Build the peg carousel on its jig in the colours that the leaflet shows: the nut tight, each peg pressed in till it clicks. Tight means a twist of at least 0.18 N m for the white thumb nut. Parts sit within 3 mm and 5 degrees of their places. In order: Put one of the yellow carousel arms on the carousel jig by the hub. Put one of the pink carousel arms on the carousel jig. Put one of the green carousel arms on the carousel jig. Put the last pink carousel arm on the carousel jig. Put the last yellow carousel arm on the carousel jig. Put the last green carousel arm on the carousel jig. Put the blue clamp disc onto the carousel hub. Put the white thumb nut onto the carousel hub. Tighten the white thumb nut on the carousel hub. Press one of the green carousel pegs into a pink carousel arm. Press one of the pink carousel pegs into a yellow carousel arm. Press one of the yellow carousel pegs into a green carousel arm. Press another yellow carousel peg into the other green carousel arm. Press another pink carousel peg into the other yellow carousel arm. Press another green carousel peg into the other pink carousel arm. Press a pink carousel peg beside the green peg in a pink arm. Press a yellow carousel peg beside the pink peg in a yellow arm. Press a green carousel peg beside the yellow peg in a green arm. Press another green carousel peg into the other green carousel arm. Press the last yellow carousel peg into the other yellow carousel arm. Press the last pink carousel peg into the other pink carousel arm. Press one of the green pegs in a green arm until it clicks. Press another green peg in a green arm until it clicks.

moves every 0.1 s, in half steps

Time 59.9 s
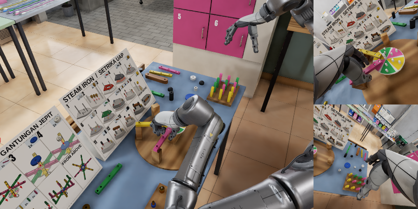C541 R582616476500600500426500567104t509490633i525612635m507613635r489613631e659598514 L503675410494600504585507448032t515474634i526426635m507426635r489455566e510657312

Lt500499500r500501505
Lr500502504
Lr500501502
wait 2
L502492499
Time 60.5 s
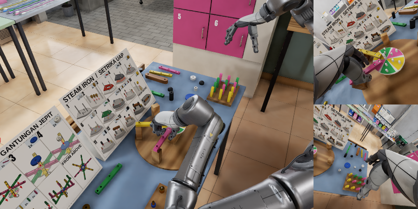C541 R582616476500600500426500567104t509490633i525612635m507613635r489613631e659598514 L503675410494600504585507448031t515473634i526426635m507426635r489457571e510657312

L502486499
L503474498
L500462496
L483456487
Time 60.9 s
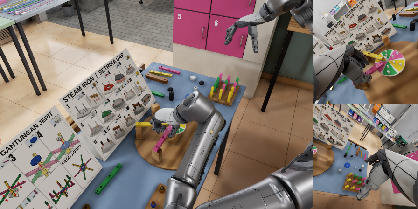C541 R582616476500600500426500567104t509490633i525612635m507613635r489613631e659598514 L503670410494600504585507447031t515473634i526425635m507426635r489457571e509654313

L465460477
L447472466
L433486459500502500500
L429494456
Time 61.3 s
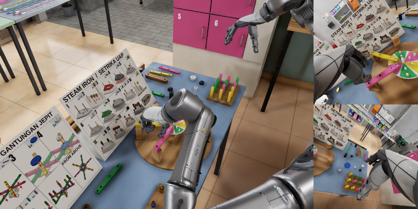C541 R582616476500600500426500567104t509490633i525612635m507613635r489613631e659598514 L491664403495600504584507447031t515473634i526425635m507426635r489457571e511648304

L429498456500502500500
L428500457
L428500457498502501500e514482468
L429498459498504501500
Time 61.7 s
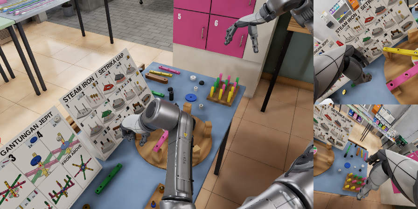C541 R581616476500600500426500567104t509490633i525612635m507613635r489613631e659598514 L475664394496600503583505445031t515473634i526425635m507426635r489457571e515645295

L428498457
L429504456500502500500
L434514460
L449538470
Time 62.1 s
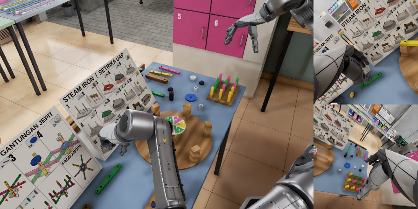C541 R581616476500600500426500567104t509490633i525612635m507613635r489613631e659598514 L459666384497600503582504443031t515473634i526425635m507426635r489457571e517643290

L467562480
L487570489
L501566497
L505554501
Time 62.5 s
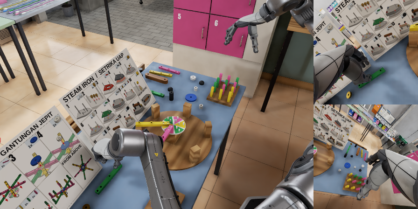C541 R581616476500600500426500567104t509490633i525612635m507613635r489613631e659598514 L454680382496600503582505443031t515473634i526425635m507426635r489457571e519649289

L504540502
L503524501
L504514500500502500500
hold
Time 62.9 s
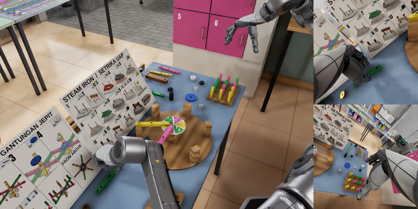C541 R581616476500600500426500567104t509490633i525612635m507613635r489613631e659598514 L454687382496600503582505443031t515473634i526425635m507426635r489457571e520653288

L503498501
hold
hold
L503500501
L503502501
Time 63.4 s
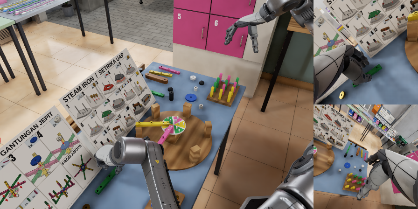C541 R581616476500600500426500567104t509490633i525612635m507613635r489613631e659598514 L454687382496600503582505443031t515473634i526425635m507426635r489457571e520653288

L501504502
L501506502
L501512502
L500516500
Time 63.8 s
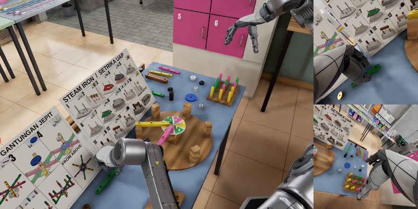C541 R581616476500600500426500567104t509490633i525612635m507613635r489613631e659598514 L454689382496600503582505443031t515473634i526425635m507426635r489457571e520655289

L502516499
L503514498
L503512498
L503510501
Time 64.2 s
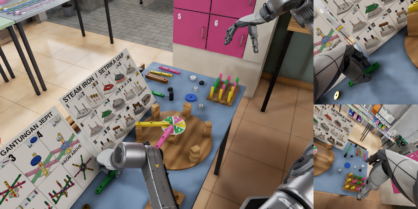C541 R581616476500600500426500567104t509490633i525612635m507613635r489613631e659598514 L454694382496600503582505443031t515473634i526425635m507426635r489457571e521657289

L503506501
L503504501
hold
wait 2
Lt500498500i500502500m500503500
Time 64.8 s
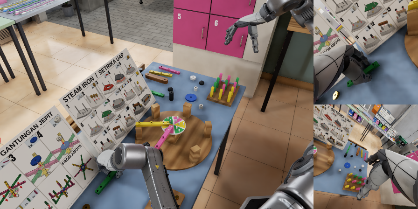C541 R582616476500600500426500567104t509490633i525612635m507613635r489613631e659598514 L454695382496600503582505443031t515473634i526425635m507426635r489457571e521657289

Lt501496500i500504500m500505500
hold
Li500504500m500505500
Lt501496500i500504500m500505500
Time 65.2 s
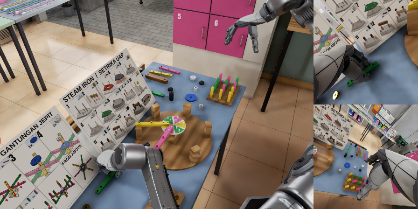C541 R582616476500600500426500567104t509490633i525612635m507613635r489613631e659598514 L454695382496600503582505443025t515471634i526429635m507430635r489457571e521657289

Li500504500m500505500
Lt501496500i500504500m500505500
Lt501496500i500504500m500505500
Lt501496500i500504500m500505500
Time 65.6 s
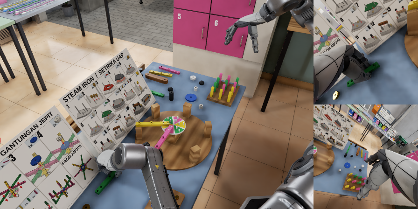C541 R582616476500600500426500567104t509490633i525612635m507613635r489613631e659598514 L454695382496600503582505443016t515468634i526435635m507437635r489457571e521657289

Lt501495500i500504500m500505500
Lt500499500i500504500m500500499
Li500505500m500499499
Lt501492498i499502499m500505498
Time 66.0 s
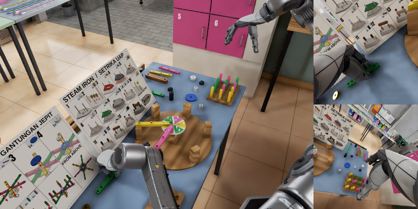C541 R582616476500600500426500567104t509490633i525612635m507613635r489613631e659598514 L454694382496600503582505443014t515468635i526438636m507438635r489457571e521657289

Lt502481494i498506497m499511496r500500497
Lt503471489i497511495m499514494
L503498501t503469488i498512495m499514493r500500497
L503494501t503471489r500500497
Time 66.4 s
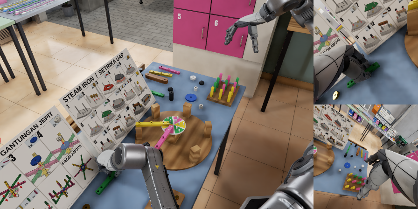C541 R581616476500600500426500567104t509490633i525612635m507613635r489613631e659598514 L454695382496600503582505443010t516466634i525439635m507440635r489457568e521657289

L504486500t503471489r500500497
L504474500t503472489r500500497
L503462498t503471489r500499497
L504454495t503472489r500499497
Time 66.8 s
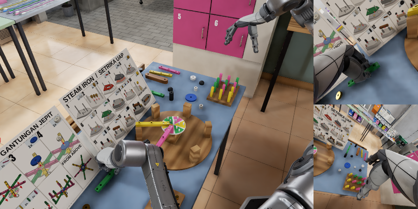C541 R581616476500600500426500567104t509490633i525612635m507613635r489613631e659598514 L454691382496600503582505443010t516466634i526439635m508440635r489457565e520655288

L505444497t503472489r500499497
L506436499t503472489
L508430498t503472489m497515492r500499498
L509424499t503472489
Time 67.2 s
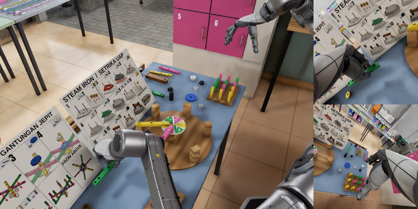C541 R581616476500600500426500567104t509490633i525612635m507613635r489613631e659598514 L455677382496600503582505443010t516466634i526439635m508440635r489455561e519648288

L512424504500496500500t503472489r500498499
L516428516500492500500t503472489
L525444534500484500500t503472489
L536468553500476500500t503472489
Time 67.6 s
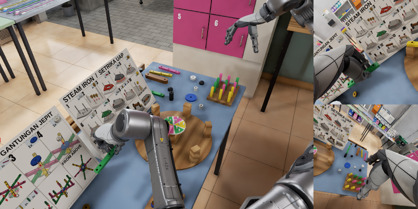C541 R582616476500600500426500567104t509490633i525612635m507613635r489613631e659598514 L458662385496600503586505449010t516466634i525439635m506440635r489453560e516643293

L540486562498472501500t503472489
L540494562498468501500t503472489
L538496559500468500500t502472489
L537496557500468500500t502472489
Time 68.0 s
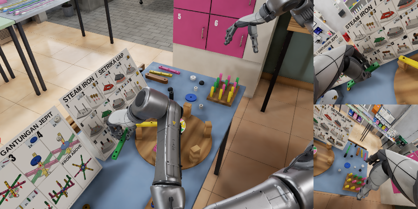C541 R581616476500600500426500567104t509490633i525612635m507613635r489613631e659598514 L466661398495600502595505470010t516466634i525439635m506440635r489453560e510646308

L536496556500466500500t502472489e478500583
L534496552500468500500t502472489e481476577
L533496550499468498500t502472489e483462569
L533496548499468498500t502472489e485458572
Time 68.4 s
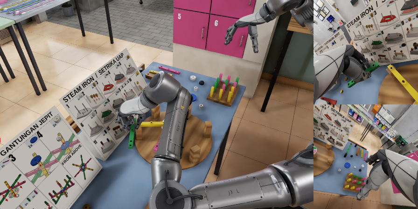C541 R582616476500600500426500567104t509490633i525612635m507613635r489613631e659598514 L473661410495600501600505495010t516466634i525439635m506440635r489453560e505642324

L533494550500468500500t502472489e489458574
L534496552500466500500t502472489e492452577
Re499498503 L534498552500466500500t501472489e499436575
L535496554500468500500t501472489e504420572
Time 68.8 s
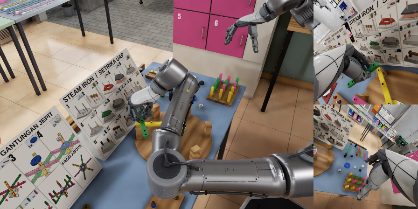C541 R581616476500600500426500567104t509490633i525612635m507613635r489613631e659597514 L480660421495600499598505521010t516466634i525439635m506440635r489453560e504631340

L536496556500468500500t501472489e510420578
L536496560500468500500t501472489e518426587
L538496563500470500500t501472489e524438591
L541494564500474500500t501472489e529452590
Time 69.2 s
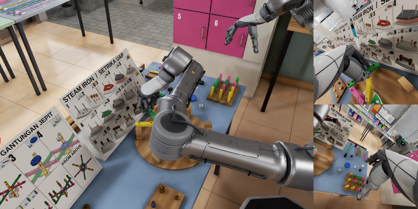C541 R582616476500600500426500567104t509490633i525612635m507613635r489613631e659598514 L488661435495600498590505544010t516466634i525439635m506440635r489453560e507614358

L541496564502484499500t501472489e531458582
L538502559502494499500t501472489e531462570
L531514547t501472489e527470556
L520528530t500472489e519482540
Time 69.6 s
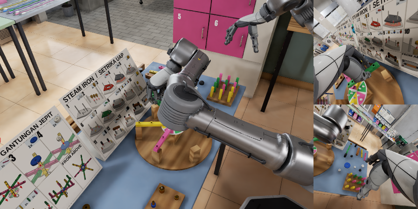C541 R582616476500600500426500567104t509490633i525612635m507613635r489613631e659597514 L495662448496600497586505551010t516465634i525439635m506440635r489453560e514605373

L511534514t500472489e514490527
L505532504t500472489e510488517
L503524498t500472489e509488511
L503514498t500472489e507492508
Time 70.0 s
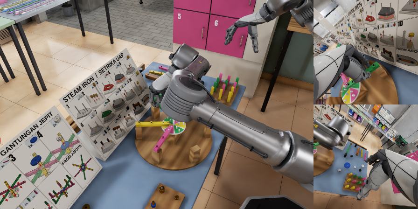C541 R582616476500600500426500567104t509490633i525612635m507613635r489613631e659597514 L497669450496600498586505551010t516465634i525439635m506440635r489453560e516602377

L502506496t500472489m500515492e504496507
L501500497t500472489
Lt500472489
Lt500473489
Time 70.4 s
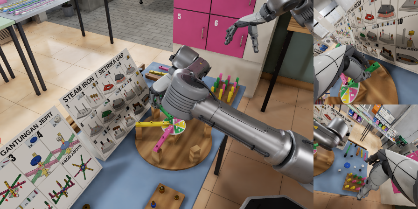C541 R582616476500600500426500567104t509490633i525612635m507613635r489613631e659597514 L497670450496600498586505551010t516465634i525439635m507440635r489453560e517601377

Lt499473489
Lt499473490
Lt499473490
L500498496t499473490
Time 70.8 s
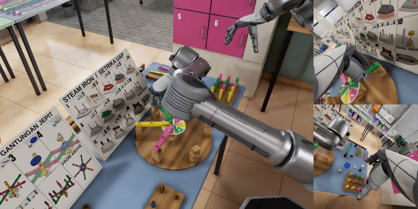C541 R582616476500600500426500567104t509490633i525612635m507613635r489613631e659597514 L497670450496600498586505551010t516466634i525439635m507440635r489453560e517601377

Lt499473490
Lt499473490
Lt499473490
Lt499473490
Lt499473490
L502502499497504499500t499473490
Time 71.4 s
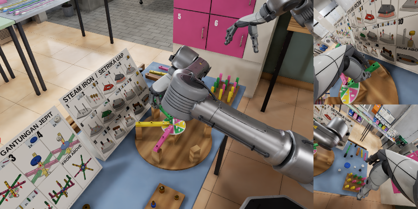C541 R582616476500600500426500567104t509490633i525612635m507613635r489613631e659597514 L497670449496600498586505550010t516466634i525439635m507440635r489453560e517601377

L504504500497510499500t499473490
L504502500t499473490
L503500498t499473490
L502502499t499473490
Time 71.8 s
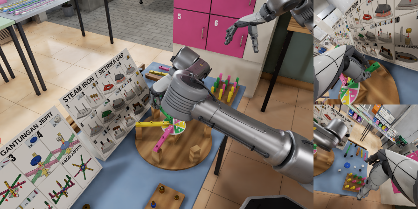C541 R582616476500600500426500567104t509490633i525612635m507613635r489613631e659597514 L497671450496600497588505547010t516466634i525439635m507440635r489453560e516601376

L501502497t499473490
L501502497t499473490
L501502497t498473490
L502504499t498473490
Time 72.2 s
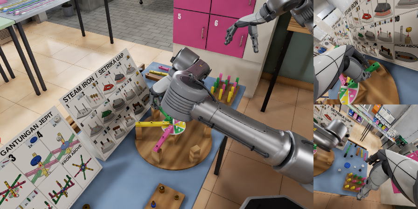C541 R582616476500600500426500567104t509490633i525612635m507613635r489613631e659597514 L497672450496600497588505547010t516466634i525439635m507440635r489453560e516602377

L502504499t498473490
L502506499t498473490
L502506499t498473490
L501504497t498473490
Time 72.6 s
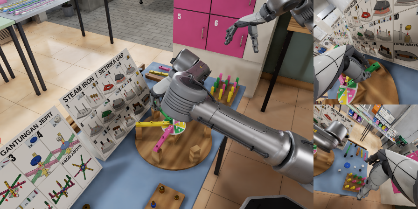C541 R582616476500600500426500567104t509490633i525612635m507613635r489613631e659597514 L497674450496600497588505547010t516466634i525439635m507440635r489453560e516603377

L501504497t498473490
Lt498473490
L502502499t498473490
Lt498473490
Lt498473490
Lt498473490
Lt498473490
Lt498479493i498508497m499512494
Lt499493498i499503499m500504498
Lt500501500i500499500m500499500
hold
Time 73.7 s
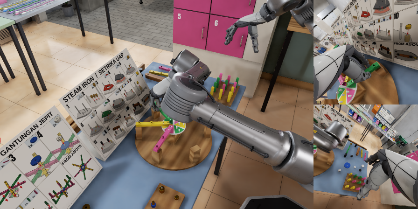C541 R582616476500600500426500567104t509490633i525612635m507613635r489613631e659598514 L497674450496600497588505547012t516467634i525438635m507439635r489453560e516603377

Li500499500m500499500
Lt500501500i500499500
Lt500503500i500497500m500497500
L502498496t499506500i500492500m500491500r500501503
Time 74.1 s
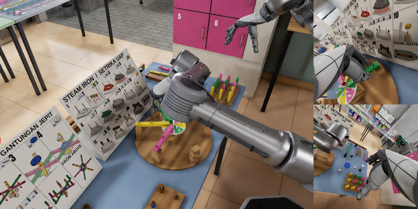C541 R582616476500600500426500567104t509490633i525612635m507613635r489613631e659597514 L497675450496600497588505547016t515469634i525436635m507437635r489453560e516603377

Lt499508500i500490500m500487500r500501505
Lt499504500m500490500r500501506
Lt500501500r500501506
Li500498500m500499500r500501505
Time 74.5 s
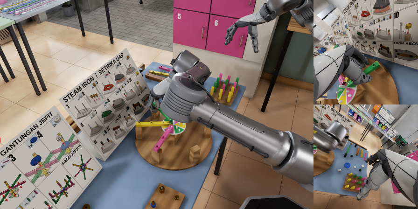C541 R582616476500600500426500567104t509490633i525612635m507613635r489613631e659597514 L497675450496600497588505547033t514475634i525427635m507425635r489454566e516603377

Lt500499500r500502504
Lt500499500
hold
Lr500500501
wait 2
L502494499
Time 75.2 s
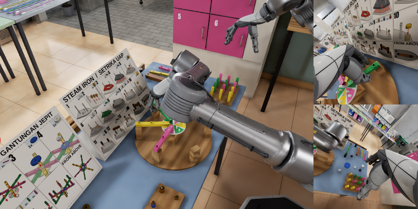C541 R582616476500600500426500567104t509490633i525612635m507613635r489613631e659597514 L497675450496600497588505547032t515473634i525425635m507425635r489456571e516603377

L501488497
L501476497
L501464497e512470504
L500452493e520452502
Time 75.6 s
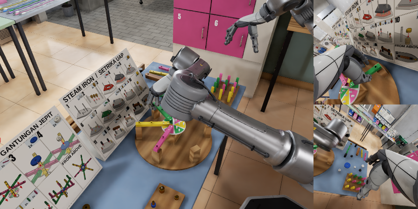C541 R582616476500600500426500567104t509490633i525612635m507613635r489613631e659597514 L497670450496600497588505547032t515473634i525425635m507425635r489456571e517600376

L499440487498502501500e514456489
L495440468500510500500e499466463
L490446448500518500500
L487464431499526498500
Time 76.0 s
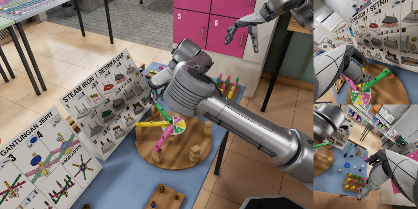C541 R582616476500600500426500567104t509490633i525612635m507613635r489613631e659597514 L496658443495600497591506540032t515473634i525425635m507425635r489456571e518590367

L486480422501530497500
L486492427502532499500
L487498431499532498500
L490500436499532498500
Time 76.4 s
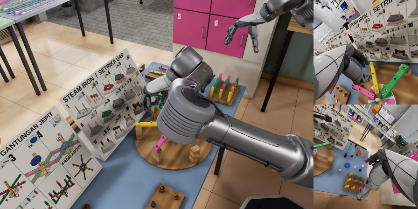C541 R582616476500600500426500567104t509490633i525612635m507613635r489613631e659597514 L493655427496600498598505517032t515473634i525425635m507425635r489456571e514590344

L490498441501532497500
L489496443502532499500
L489496443500530500500
L490496445499530498500
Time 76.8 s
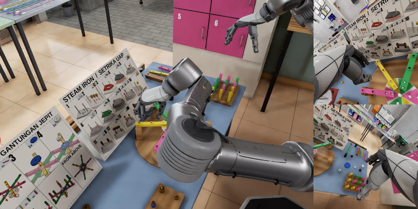C541 R582616476500600500426500567104t509490633i525612635m507613635r489613631e659597514 L490655415496600499600504492032t515473634i525425635m507425635r489456571e514593324

L490496448501532497500
L489496446502532499500
L489498446502532499500
L489498446501532497500
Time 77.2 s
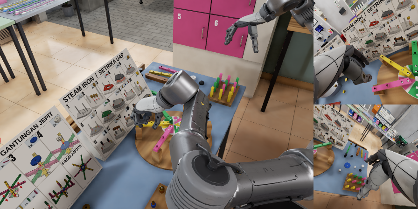C541 R582616476500600500426500567104t509490633i525612635m507613635r489613631e659597514 L487655403497600500595503468032t515473634i525425635m507425635r489456571e518596305

L490498448499532498500
L490498448500532500500
L491496447501532497500
L493496446501532497500
